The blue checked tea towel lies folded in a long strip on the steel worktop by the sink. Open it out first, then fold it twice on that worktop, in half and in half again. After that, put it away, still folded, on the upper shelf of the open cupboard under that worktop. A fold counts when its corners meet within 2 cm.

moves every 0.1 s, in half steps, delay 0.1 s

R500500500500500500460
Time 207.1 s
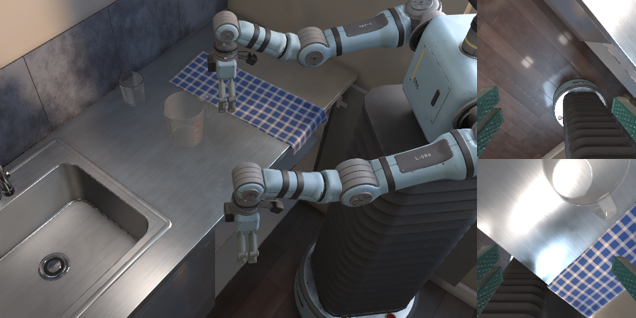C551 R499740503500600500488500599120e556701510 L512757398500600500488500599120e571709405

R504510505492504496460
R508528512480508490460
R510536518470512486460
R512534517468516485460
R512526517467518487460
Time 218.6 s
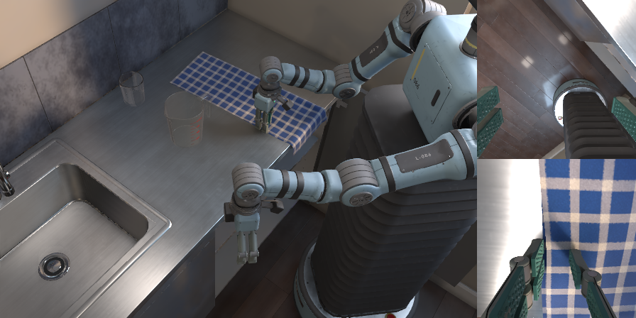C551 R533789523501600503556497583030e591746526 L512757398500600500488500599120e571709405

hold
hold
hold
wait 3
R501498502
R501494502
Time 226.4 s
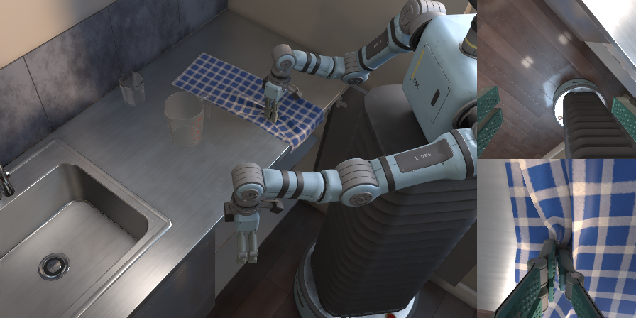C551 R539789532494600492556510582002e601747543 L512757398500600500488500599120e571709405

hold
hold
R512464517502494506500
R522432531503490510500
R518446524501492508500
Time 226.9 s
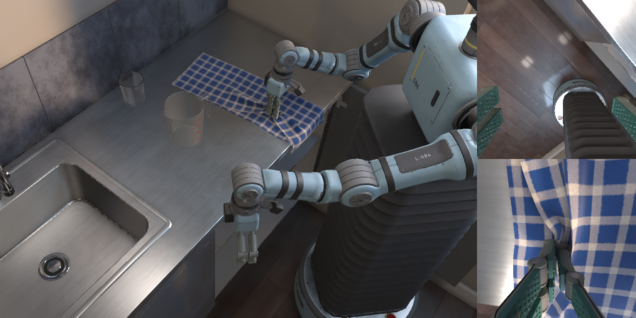C551 R541784534491599493553511584002e602746546 L512757398500600500488500599120e571709405

hold
hold
hold
R499498498
hold
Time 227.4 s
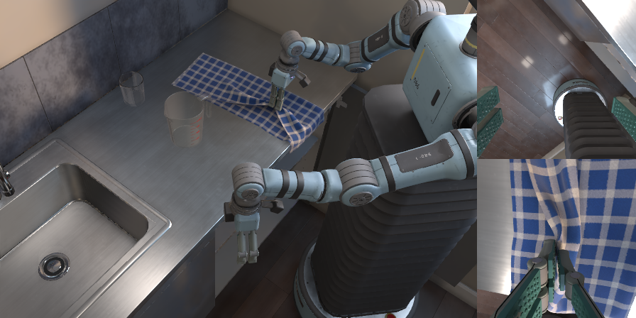C551 R542780536489599493551512585002e604743553 L512757398500600500488500599120e571709405

hold
hold
hold
R506480513491488492500
R514458525483478486500
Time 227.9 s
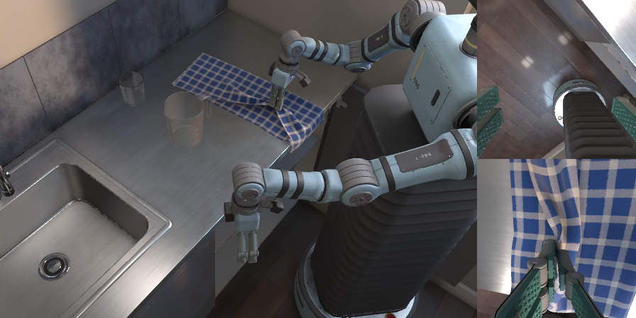C551 R543779536490599492551512585002e604743553 L512757398500600500488500599120e571709405

R520448536476476483500
R521446540473480481500
R525446545471488480500
R528446548468494479500
R530446549466500479500
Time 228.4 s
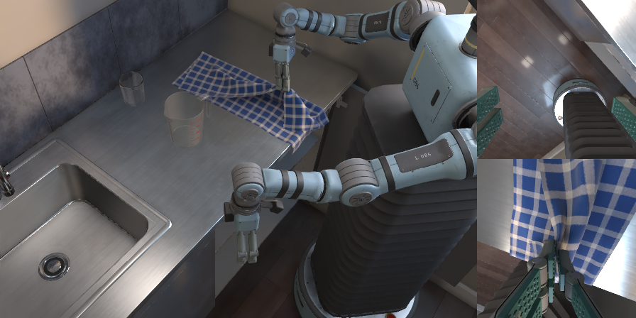C551 R548766546508595469539526588002e601729569 L512757398500600500488500599120e571709405

R531448551465506482500
R533452552467512481500
R535458556471516480500
R535476564475522481500
R534500569480524483500
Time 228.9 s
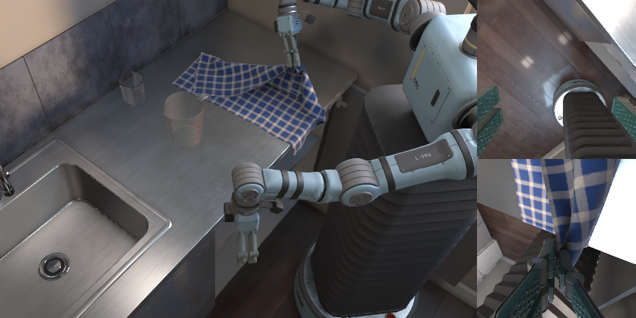C551 R556754560518579441552543574002e604713581 L512757398500600500488500599120e571709405

R538528568491522484500
R539550563503516484500
R541562558517502488500
R542562554527488492500
R547560556532480490500
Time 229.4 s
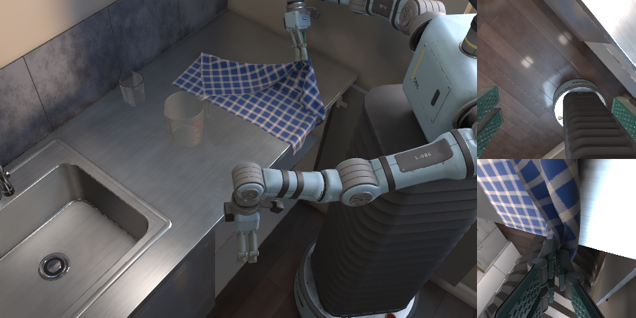C551 R566764577519576438565537566002e607711583 L512757398500600500488500599120e571709405

R545554557532478490500
R546556559531480490500
R545556561526484490500
R538550555522490491500
R532544549519494494500
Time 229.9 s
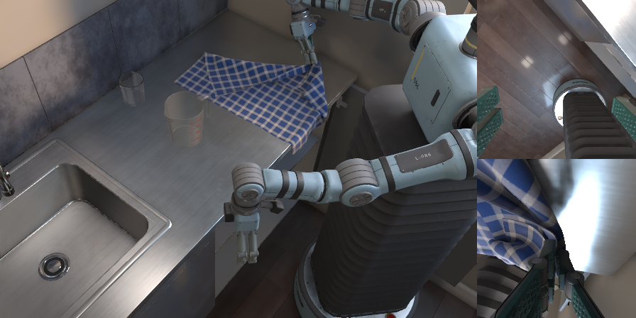C551 R578779591534585461556515581002e607715581 L512757398500600500488500599120e571709405

R525534538515496495500
R519526527513498496500
R511514515
R504506505506498500510
hold
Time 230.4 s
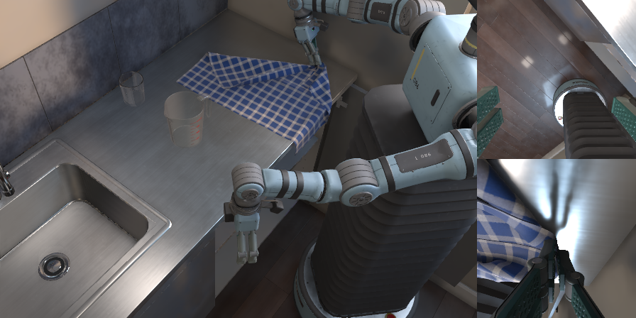C551 R583785598537588469555506583002e606717580 L512757398500600500488500599120e571709405

hold
R501498502500500500500
R501498502500500500508
R504500507
R510502512499500498512
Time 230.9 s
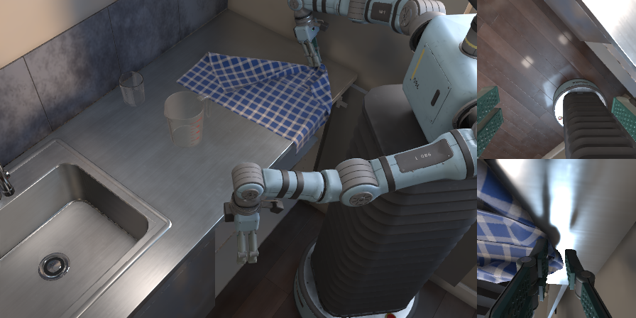C551 R583785599537588471555505584020e607717580 L512757398500600500488500599120e571709405

R511500515501498497500
R509496516
R494480514503498501500
R476462512499498504500
R462444514499498511500
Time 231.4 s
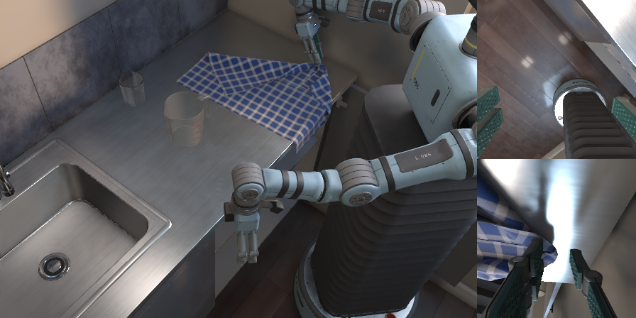C551 R583783603537588472554504584032e605716580 L512757398500600500488500599120e571709405

R458440513500498513500
R473460508501498508500
R490484503
hold
hold
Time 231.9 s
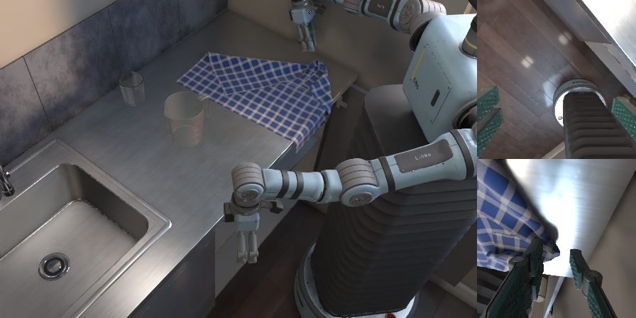C551 R577773605532591472552508585032e602711582 L512757398500600500488500599120e571709405

hold
R502500499
hold
hold
R479492486498498507500
R445482467494494514500
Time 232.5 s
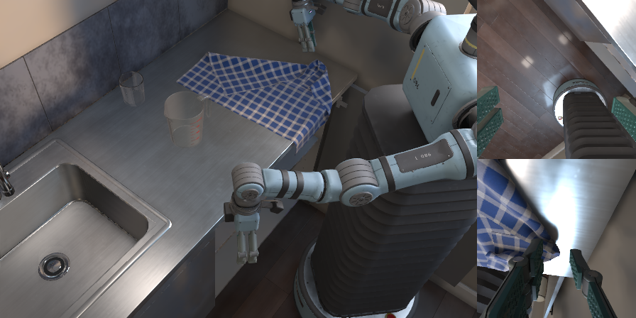C551 R577773605532590472552508585032e602711582 L512757398500600500488500599120e571709405

R424476453494492521500
R418472446495490523500
R417472444497490524500
R417470442499490523500
R417470442501490523500
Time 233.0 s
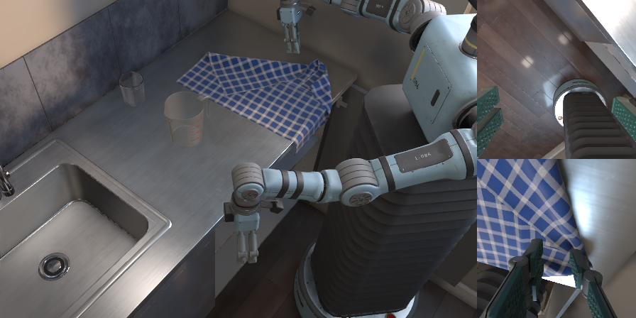C551 R559767594519594471543518588032e600711580 L512757398500600500488500599120e571709405

R417472444505492523500
R415472445508494525500
R417472444509496522500
R415472443512498524500
R415472443514502523500
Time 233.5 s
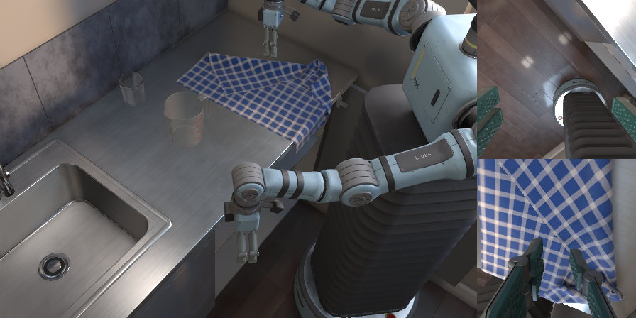C551 R537759580502598479533519592032e592715574 L512757398500600500488500599120e571709405

R417472444515506522500
R417472444515508522500
R417472442518512524500
R419472442520516523500
R439478454514514519500
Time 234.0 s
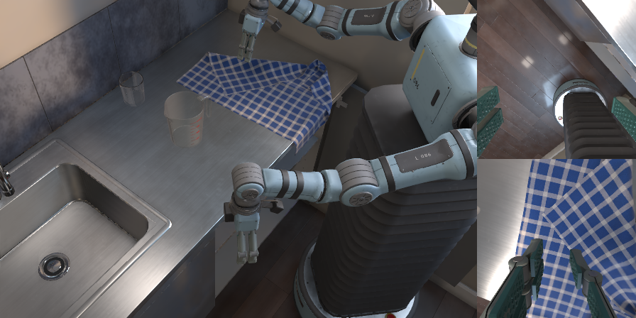C551 R515752565483598494535512593032e580720561 L512757398500600500488500599120e571709405

R471488476
R494498495
hold
hold
hold
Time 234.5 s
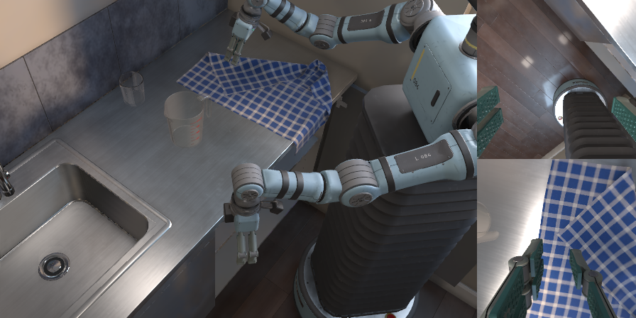C551 R507749559475597501540509591032e575721554 L512757398500600500488500599120e571709405

hold
R499506498e499508498 L499508498e500508500
R499518498e499520498 L499520498e500520500
R502534499e499536498 L502534499e500536500
R501546502e500544500 L501544502e500544500
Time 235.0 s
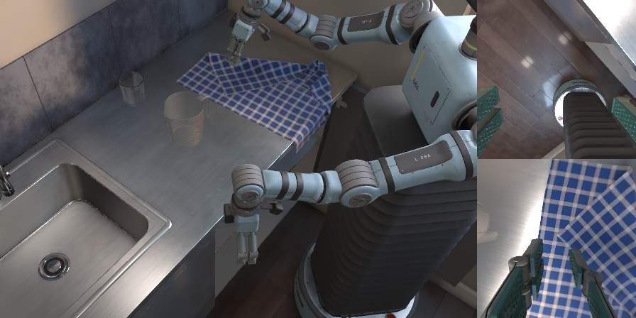C551 R507751559475597501540509591032e575723554 L512759398500600500488500599120e571710405

R501554502e502550499 L501554502e500548500
R500554500e501550497 L500554500e500548500
R499544498e499546498 L499544498e500544500
R499540498e499542498 L499540498e500542500
R502540499e500542500 L500540500e500542500
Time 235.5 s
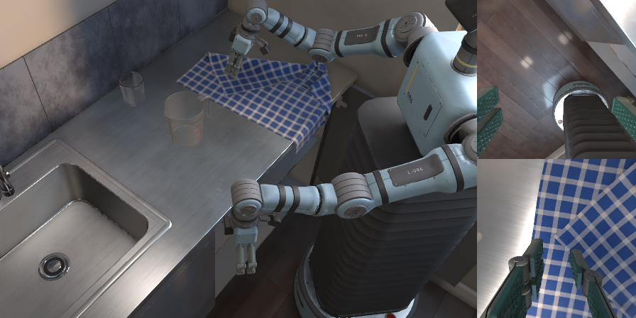C551 R507765559475597501540509591032e576735554 L512772398500600500488500599120e571723405

R503540501e500542500 L500540500e500542500
R501544502e500544500 L500544500e500544500
R500542500e499544498 L500542500e500544500
R499544498e499544498 L500544500e500546500
R502542499e499544498 L500544500e500546500
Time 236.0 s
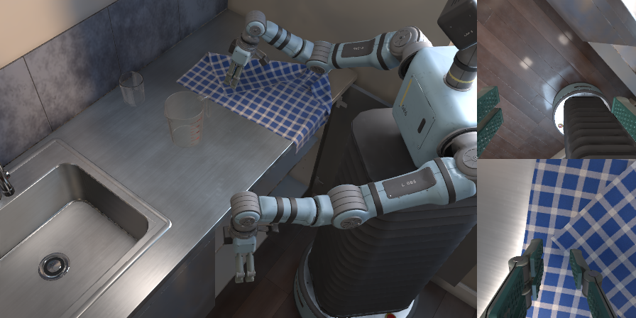C551 R507776559475597501540509591032e576747554 L512784398500600500488500599120e571734405

R502542499e500544500 L502542499e500544500
R500536500e497540499 L502534499e500542500
R500524500e496532499 L500524500e498534501
R500512500 L500512500
hold
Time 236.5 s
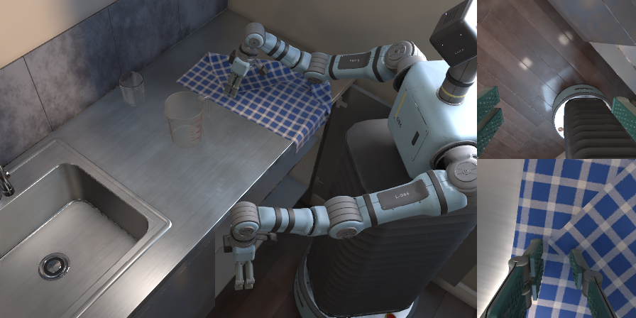C551 R507786559475597501540509591032e575758554 L512794398500600500488500599120e571745405

hold
hold
hold
hold
R500506500
R502512499
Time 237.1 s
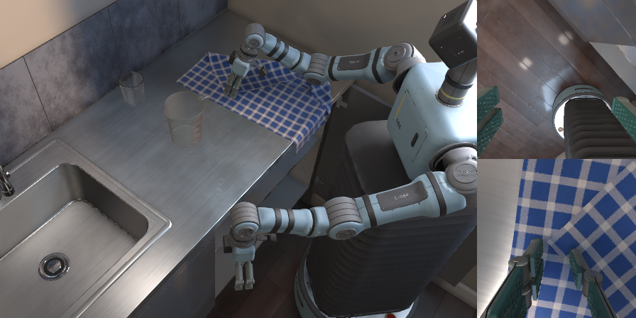C551 R507786559475597501540509591032e575758554 L512794398500600500488500599120e571746405

R502512499
R502508499
R500506500
R498504501
R487504498
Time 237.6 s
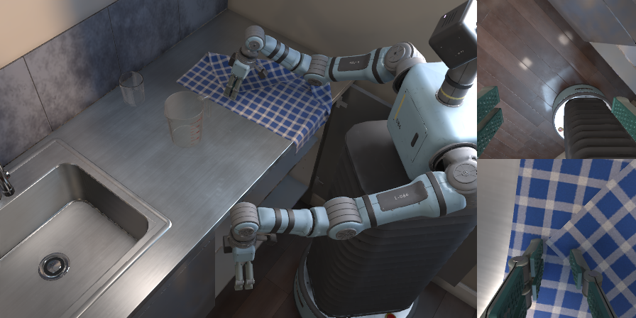C551 R507788559474597501539509591032e576759554 L512794398500600500488500599120e571746405

R471504494
R460504494500500500497
R458504494
R458504494
R460504494
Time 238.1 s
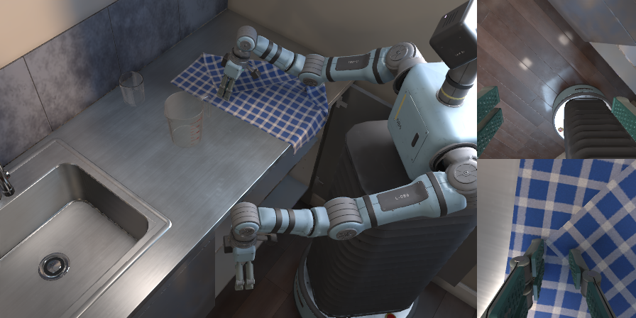C551 R500788558475597501539509591029e570755549 L512794398500600500488500599120e571746405

R458504494
R460502494
R467502496
R476502497
R485502498
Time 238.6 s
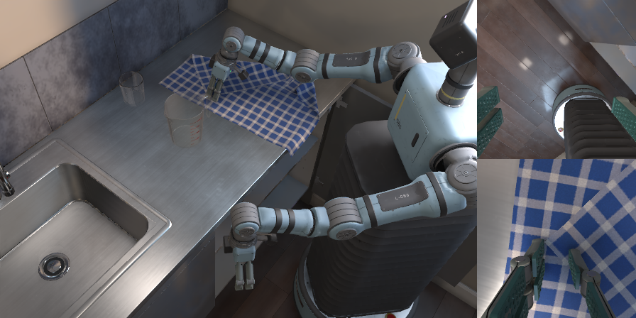C551 R491788557476597501539509591029e562745542 L512794398500600500488500599120e571746405

hold
hold
hold
hold
R482490508506494505515
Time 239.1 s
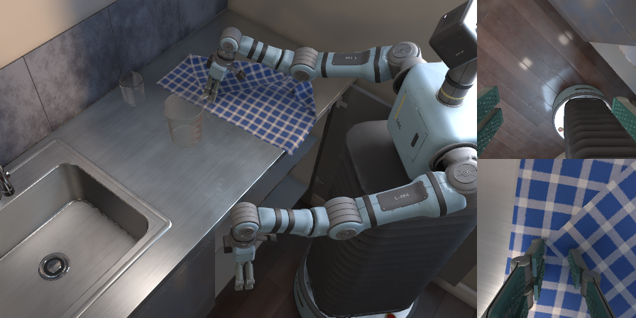C551 R489788556475597501539509591029e561743542 L512794398500600500488500599120e571746405

R466478513509490508500
R471480509506492506500
hold
R498496501
hold
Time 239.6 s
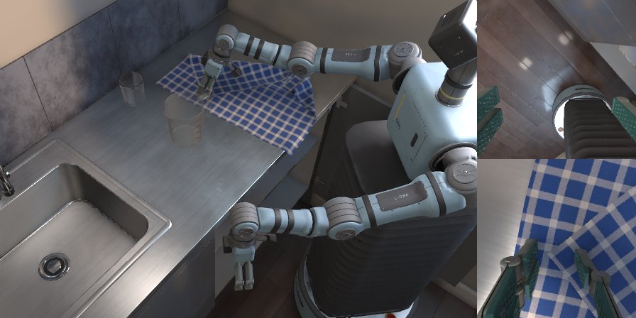C551 R484785558471596504535507594044e559737540 L512794398500600500488500599120e571746405

hold
hold
hold
R498504501
R497508503499500498500
R496508501
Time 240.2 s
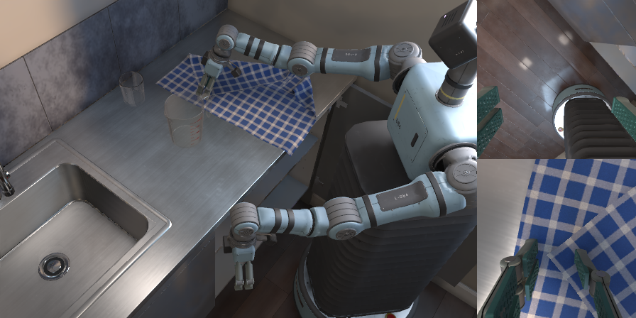C551 R484786558471596504535507594044e559737540 L512794398500600500488500599120e571746405

R498506501497500499500
R498506501
R500506500
R500504500
R500506500
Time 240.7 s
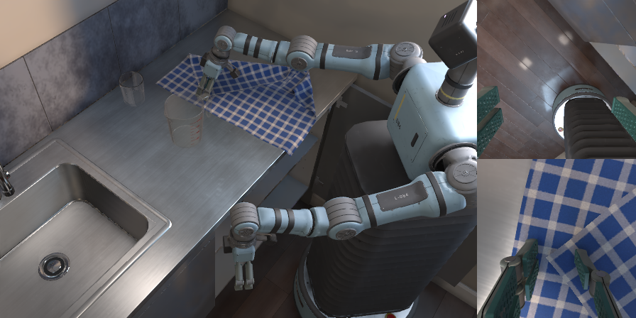C551 R484788558472596503535507594044e557731540 L512794398500600500488500599120e571746405

R500506500
R500500500
hold
hold
R500500500
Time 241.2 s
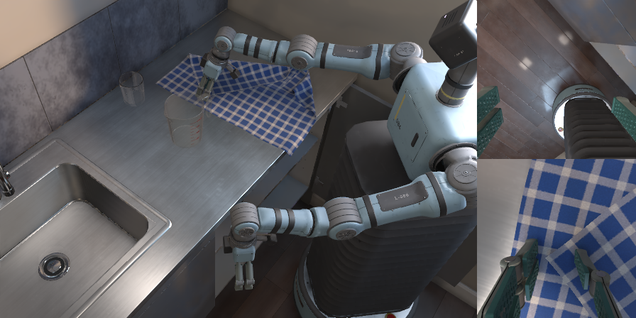C551 R483788558472596503535507594044e557730540 L512794398500600500488500599120e571746405

hold
hold
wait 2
R500502500500500500491
R501500504
R504500507498500501484
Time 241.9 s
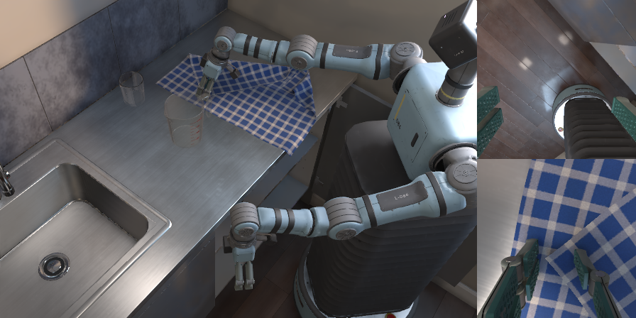C551 R483788559472596503535507594037e557730540 L512794398500600500488500599120e571746405

R504500511495500504500
R504502513495500504490
R506500511494500502500
R505498509494500502491
R503498510
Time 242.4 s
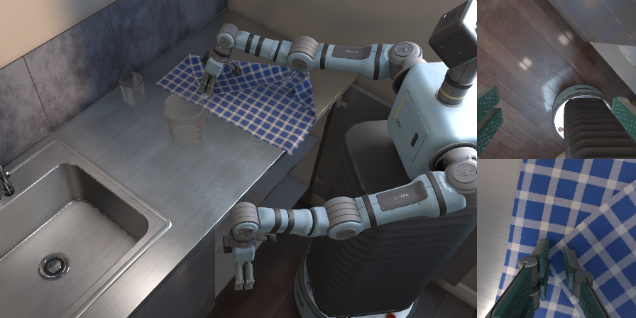C551 R484788561471596499535512593015e559734543 L512794398500600500488500599120e571746405

R503498510500500500495
R503498510500500500490
R503500510
hold
hold
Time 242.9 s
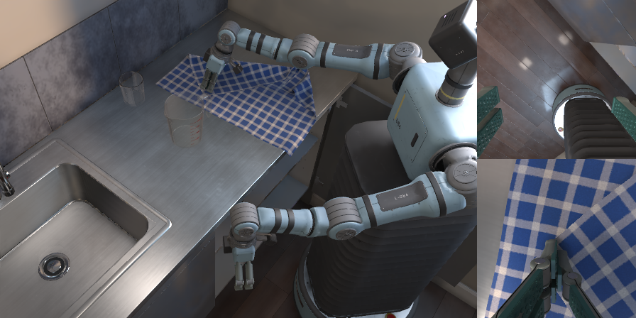C551 R485788564470595498535513593000e559733544 L512794398500600500488500599120e571746405

hold
R502486499
R502474499500498500540
R499480492503488501500
R499492484507478502500
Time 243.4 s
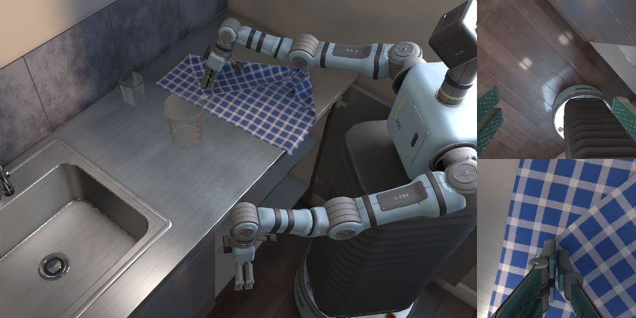C551 R485785564470595498533513594007e559733545 L512794398500600500488500599120e571746405

R500500479507472502500
R500502479507472502500
R500502485504484501500
hold
hold
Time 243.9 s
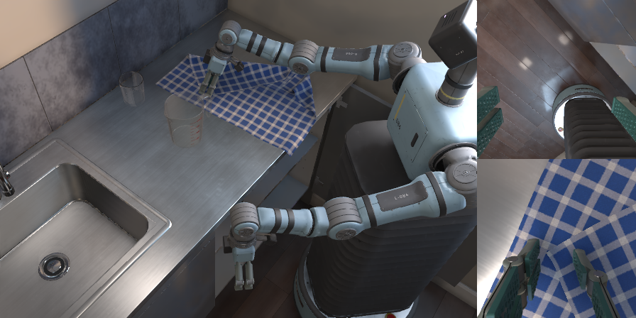C551 R485785559469595498514507599040e560738544 L512794398500600500488500599120e571746405

hold
R500502500
R500506500501498502500
R502510499
R502510499
R500508500
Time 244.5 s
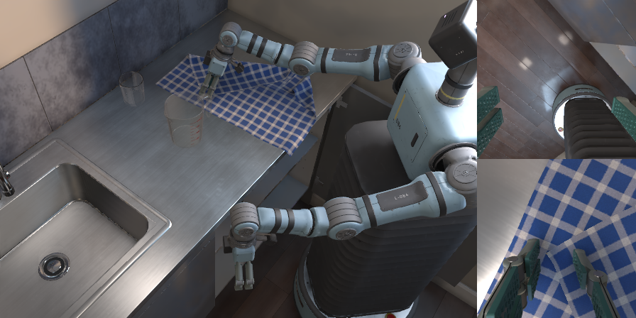C551 R485786559468595497514507599040e560739544 L512794398500600500488500599120e571746405

R500506500
R500506500
R500506500
R500506500
R500506500
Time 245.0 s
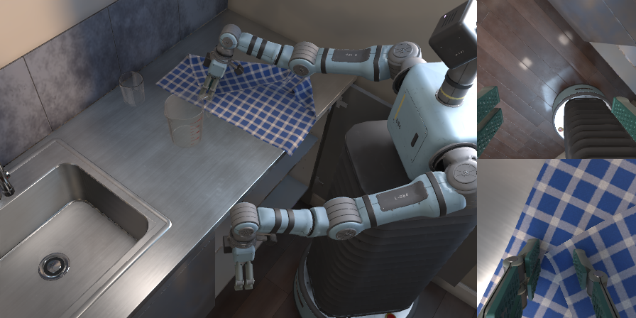C551 R485788559468595497514507599040e560740544 L512794398500600500488500599120e571746405

R500500500
hold
hold
R500500500
hold
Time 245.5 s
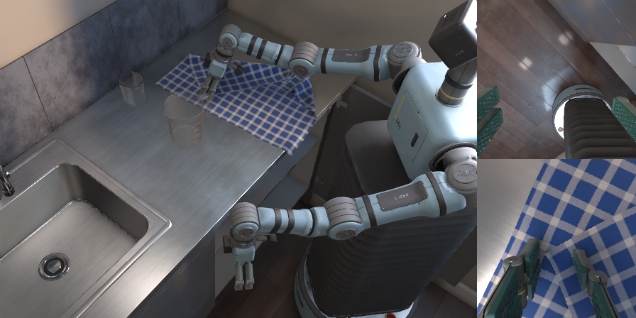C551 R485788559468595497514507599040e560740544 L512794398500600500488500599120e571746405

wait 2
R501502502500500500492
R501502504498500501500
R502500508496500501486
R503500510496500501500
R501500510494500500490
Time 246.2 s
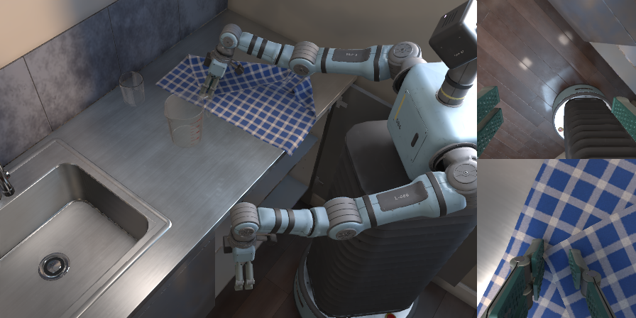C551 R485788560468595496514508599025e561740544 L512794398500600500488500599120e571746405

R501500510
R501500510498500501492
R501498510
R501496510500500500495
R501496510
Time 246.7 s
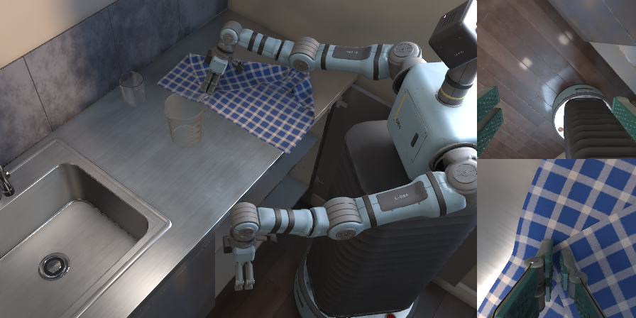C551 R485788563468594494513511598008e561737546 L512794398500600500488500599120e571746405

R501500508
hold
hold
hold
hold
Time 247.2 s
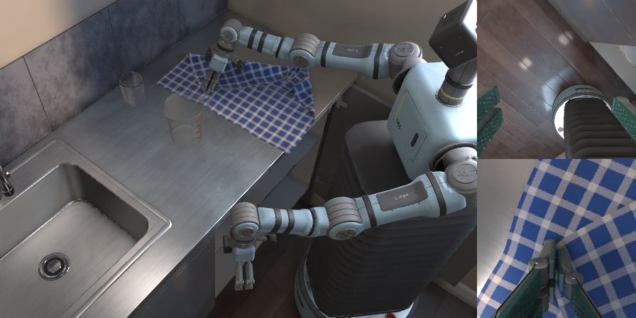C551 R485788564468594494514511598001e560734547 L512794398500600500488500599120e571746405

R503500501
hold
hold
hold
hold
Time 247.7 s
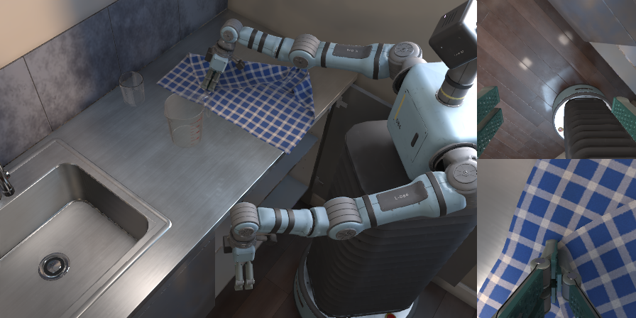C551 R486788564468594494514511598000e560735547 L512794398500600500488500599120e571746405

hold
R502480514501502502500
R507460527
R511452534500502500500
R510456531498502501500
R506474519
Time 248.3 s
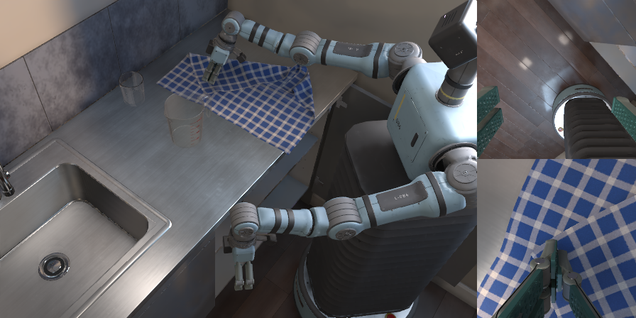C551 R487782569467594494515511598000e561732549 L512794398500600500488500599120e571746405

R502492506
hold
hold
R503510482502490499540
R506522465504480499540
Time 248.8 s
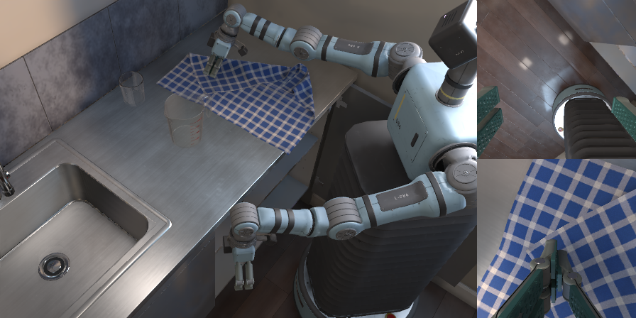C551 R487778572467594494515512598000e561730551 L512794398500600500488500599120e571746405

R506528458506474498540
R506528458506476498530
R504518473504484499500
hold
hold
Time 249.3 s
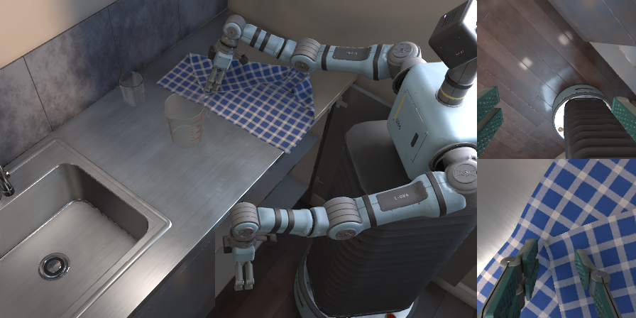C551 R488784563469595492497507600044e562740548 L512794398500600500488500599120e571746405

hold
hold
hold
R499502498
R500506500
R498510501
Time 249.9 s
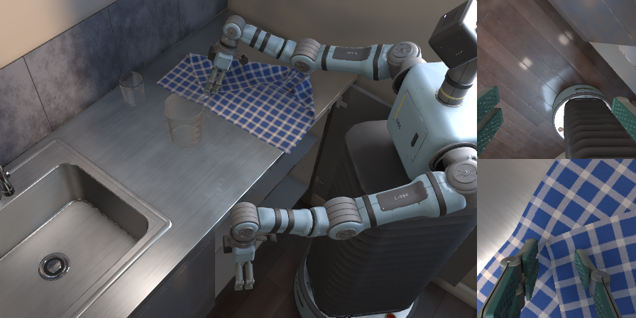C551 R488784563469595492497508600044e562740548 L512794398500600500488500599120e571746405

R498512501
R500510500
R500506500500502500500
R500506500
R500506500
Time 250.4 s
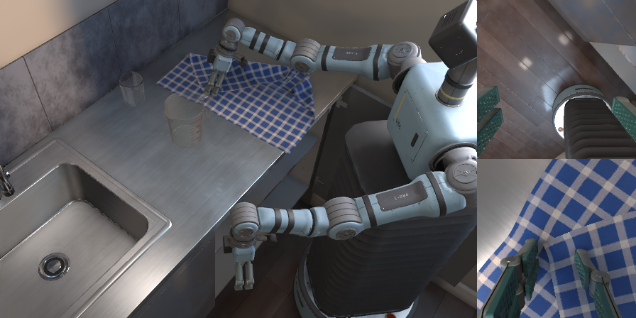C551 R488787563469595492497508600044e562740548 L512794398500600500488500599120e571746405

R500506500
R500506500
R500506500
R500500500
hold
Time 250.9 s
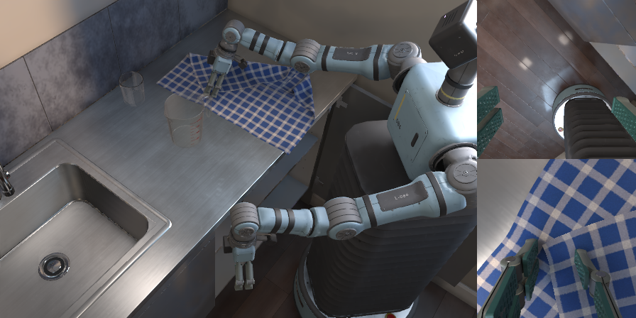C551 R488788563469595492498508600044e562740547 L512794398500600500488500599120e571746405

R500500500
hold
hold
hold
hold
hold
